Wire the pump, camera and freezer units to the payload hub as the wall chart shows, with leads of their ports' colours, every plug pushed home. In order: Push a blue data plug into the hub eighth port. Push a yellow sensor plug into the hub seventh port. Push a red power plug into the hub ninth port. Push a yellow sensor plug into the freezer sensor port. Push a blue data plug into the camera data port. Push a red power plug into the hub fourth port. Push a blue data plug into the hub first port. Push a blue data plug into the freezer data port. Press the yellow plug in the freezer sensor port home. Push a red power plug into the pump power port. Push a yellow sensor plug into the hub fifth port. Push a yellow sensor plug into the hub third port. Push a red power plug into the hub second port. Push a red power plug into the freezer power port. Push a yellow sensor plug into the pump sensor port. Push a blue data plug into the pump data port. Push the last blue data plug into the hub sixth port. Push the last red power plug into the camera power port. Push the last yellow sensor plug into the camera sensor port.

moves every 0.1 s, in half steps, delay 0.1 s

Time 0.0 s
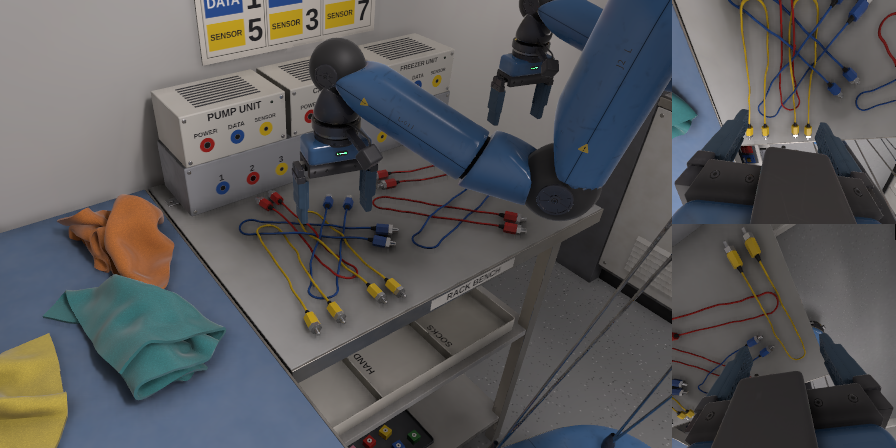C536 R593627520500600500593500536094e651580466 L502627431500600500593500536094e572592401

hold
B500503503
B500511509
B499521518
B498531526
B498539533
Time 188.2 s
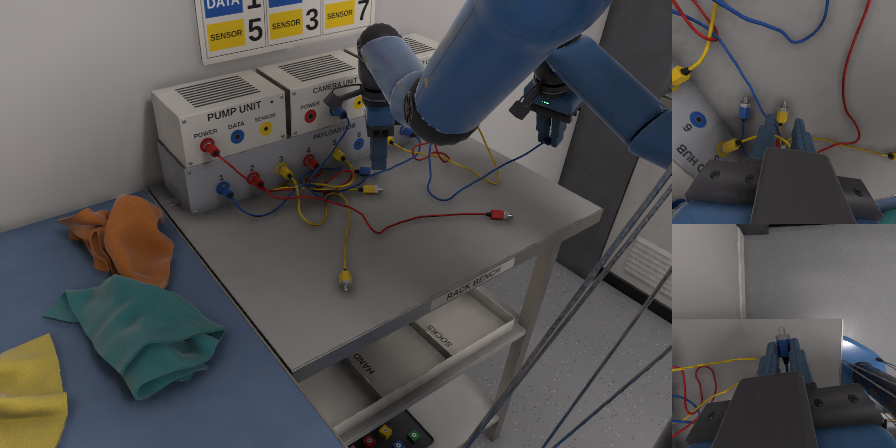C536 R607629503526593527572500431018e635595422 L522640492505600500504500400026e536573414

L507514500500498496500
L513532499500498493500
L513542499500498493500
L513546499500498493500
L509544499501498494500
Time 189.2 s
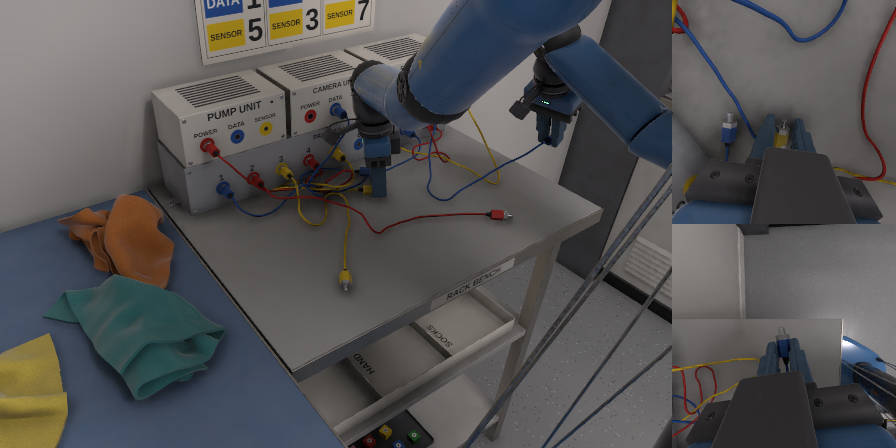C536 R607630503526593527572500431018e635595422 L523656492512599501506500400026e534569419

L478498499
L486500499
L493500500
hold
hold
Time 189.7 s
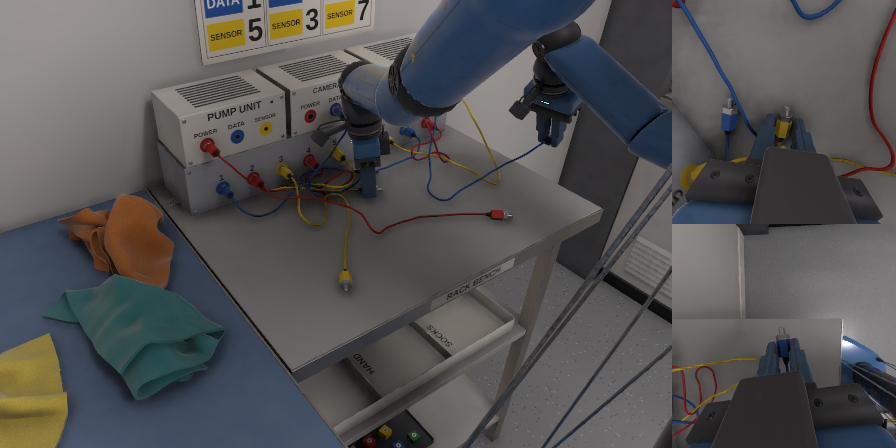C536 R607630503526593527572500431018e635595422 L519656492512599501506500400026e531567420

L499500498500500500474
hold
hold
hold
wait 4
L511496498
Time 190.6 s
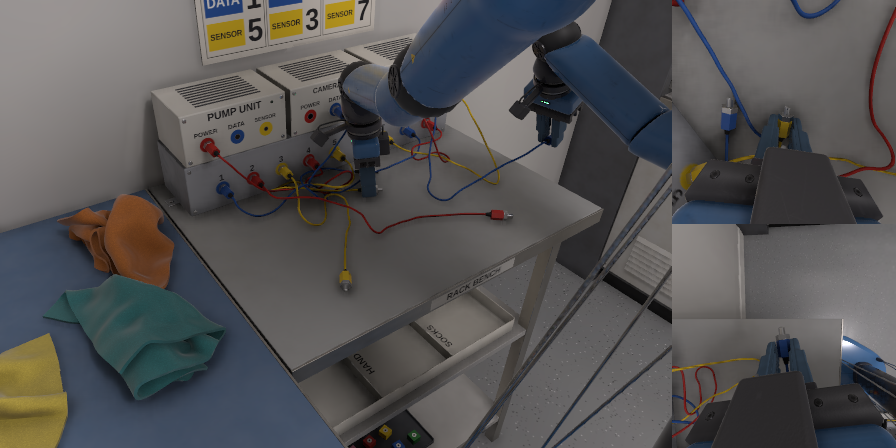C536 R607630503526593527572500431018e635595422 L518656492512599501506500400018e531567420

L521492496
L529488494500504500500
L532484492499510503500
L532482487499512503500
L532482483499512503500
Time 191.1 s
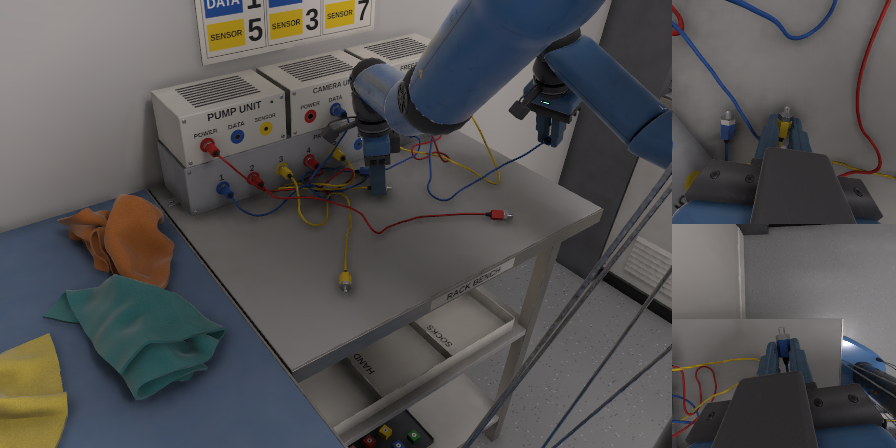C536 R607630503526593527572500431018e635595422 L524654491511599500502500400018e535572416

L531482481499512503500
L530482479499512503500
L527482479501512502500
L524484478501512502500
L521486480498508501500
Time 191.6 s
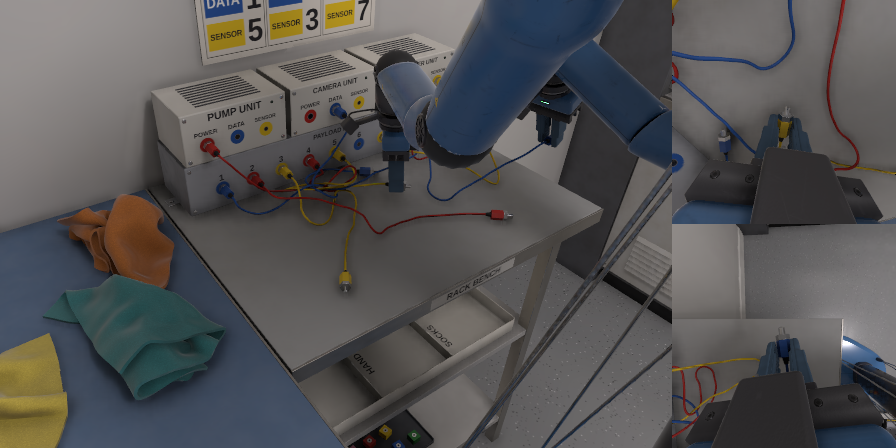C536 R607630503526593527572500431018e635595422 L532649486508600499492500400018e540579408

L518488484498506501500
L514490489500506500500
L511494491
hold
L502498499
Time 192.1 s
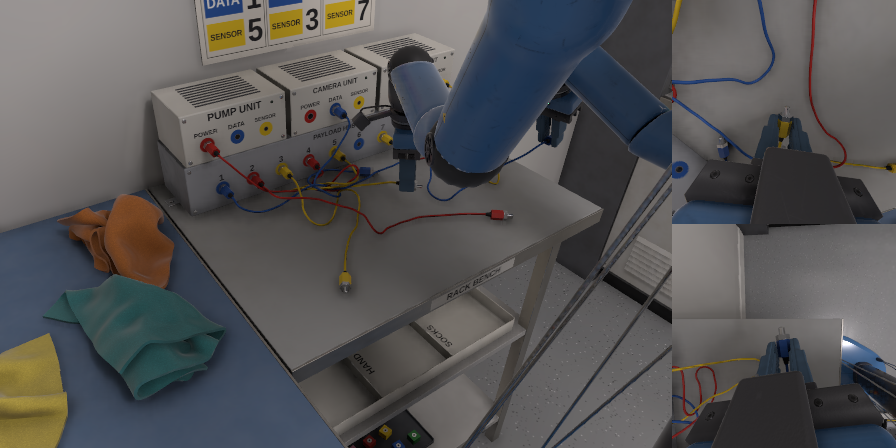C536 R607630503526593527572500431018e635595422 L537646482507600499485500401018e542582403

hold
hold
L508488486
L514476473500498500500
L514468461500490500500
L508464455500478500500
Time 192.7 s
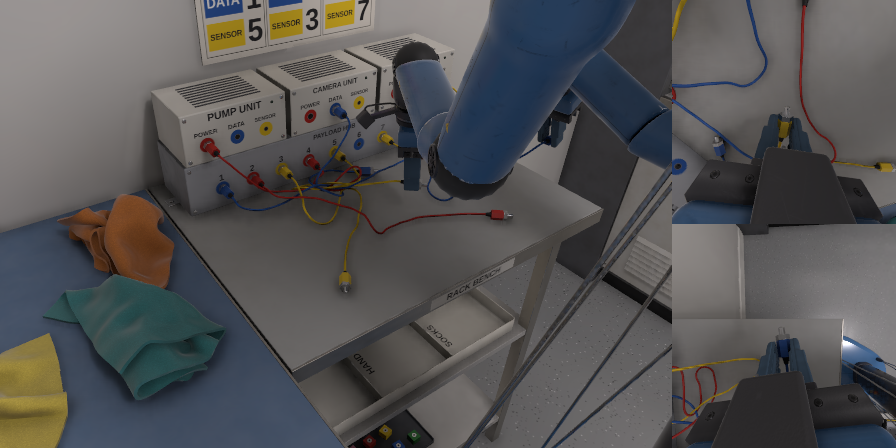C536 R607630503526593527572500431018e635595422 L538642478507600499486500401018e543584400

L490462457499460498500
L471462461499448498500
L459466469499444498500
L454468472499442498500
L451468474499442498500
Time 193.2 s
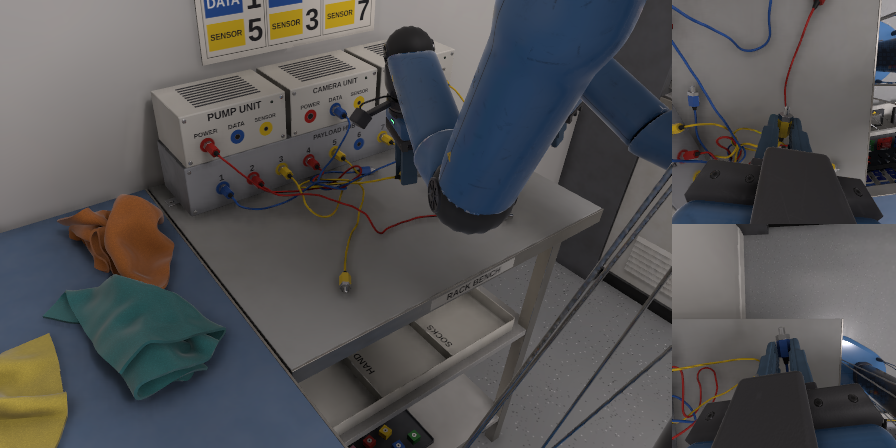C536 R607630503526593527572500431018e635595422 L532632467508600503530501404018e543589389

L449470475500442500500
L447470479500442500500
L446472484500442500500
L443478491500444500500
L440482497500444500500
